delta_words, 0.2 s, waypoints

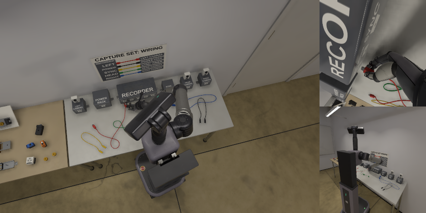R -238 1472 608, -97 10 21, 9 99 -6, 8, tips 13 27 105, 20 48 106, 6 49 105, -8 36 49. Base. Camera 1514, 1 93 38, 100 -1 0

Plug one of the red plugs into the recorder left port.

R down 1 away 4 tipaway 0 close 8t501506499i500498499m500497499r500500501
